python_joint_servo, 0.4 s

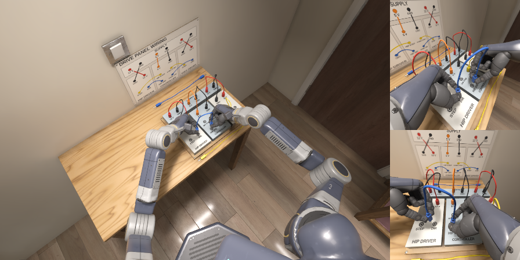R joints 56 59 -78 87 67 -51 35, 585 -167 102, 1 55 -84, 100 -1 0, 1, tips 15 35 124, 16 57 125, 6 45 63, -10 43 56, -22 42 52. L joints -2 43 -29 73 38 -65 27, 580 -92 103, -15 -55 -82, -96 27 0, 0, tips 15 -35 124, 16 -56 126, 6 -45 63, -10 -43 56, -22 -42 51. Torso joints 552. Base. Camera 156 30 957, 44 -12 -89, -33 -94 -3
right.servo_j([0.972, 1.031, -1.368, 1.515, 1.173, -0.889, 0.610])
right.gripper.move(0.001)
right.move_thumb(0.015, 0.035, 0.124)
right.move_index(0.016, 0.057, 0.125)
right.move_middle(0.006, 0.045, 0.063)
right.move_ring(-0.010, 0.043, 0.056)
right.move_little(-0.022, 0.042, 0.052)
left.servo_j([-0.033, 0.751, -0.499, 1.270, 0.668, -1.132, 0.471])
left.gripper.move(0.000)
left.move_thumb(0.015, -0.035, 0.124)
left.move_index(0.016, -0.056, 0.126)
left.move_middle(0.006, -0.045, 0.063)
left.move_ring(-0.010, -0.043, 0.056)
left.move_little(-0.022, -0.042, 0.051)
torso.move(0.552)
base.move(0.000, 0.000, 0.000)

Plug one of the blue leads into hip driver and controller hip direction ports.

right.servo_j([0.986, 0.996, -1.363, 1.474, 1.219, -0.861, 0.534])
right.gripper.move(0.000)
right.move_thumb(0.015, 0.043, 0.121)
right.move_index(0.017, 0.048, 0.123)
right.move_middle(0.006, 0.045, 0.064)
right.move_ring(-0.011, 0.042, 0.056)
left.servo_j([-0.056, 0.747, -0.499, 1.228, 0.664, -1.083, 0.464])
left.move_thumb(0.017, -0.045, 0.121)
left.move_index(0.018, -0.046, 0.122)
left.move_middle(0.006, -0.045, 0.062)
left.move_ring(-0.011, -0.043, 0.056)
left.move_little(-0.021, -0.041, 0.052)
